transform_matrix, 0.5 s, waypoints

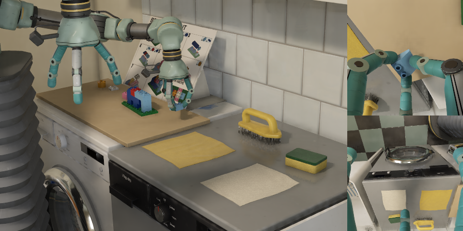R 400 -377 318, 0 0 -100, 0 100 0, 142, tips 0 -82 147, 71 41 147, -71 41 147. L 619 207 71, 5 -6 -100, -59 80 -8, 25, tips 0 16 143, 20 -9 145, -21 -10 145. Base. Camera 554 -1562 664, 3 94 -34, 100 -4 -3
right matrix: -1.000 0.001 0.000 0.400 0.001 1.000 0.002 -0.377 0.000 0.002 -1.000 0.318; gripper: 0.142; thumb: 0.000 -0.082 0.147; index: 0.071 0.041 0.147; middle: -0.071 0.041 0.147
left matrix: -0.804 -0.593 0.050 0.619 -0.595 0.801 -0.065 0.207 -0.002 -0.082 -0.997 0.071; gripper: 0.025; thumb: 0.000 0.016 0.143; index: 0.020 -0.009 0.145; middle: -0.021 -0.010 0.145
base: 0.000 0.000 0.000

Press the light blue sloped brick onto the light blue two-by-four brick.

right matrix: -1.000 0.001 -0.001 0.400 0.001 1.000 0.002 -0.377 0.001 0.002 -1.000 0.318
left matrix: -0.999 0.051 -0.010 0.597 0.052 0.997 -0.055 0.227 0.007 -0.056 -0.998 0.085; gripper: 0.010; thumb: 0.000 0.008 0.139; index: -0.012 0.000 0.126; middle: 0.010 0.000 0.127
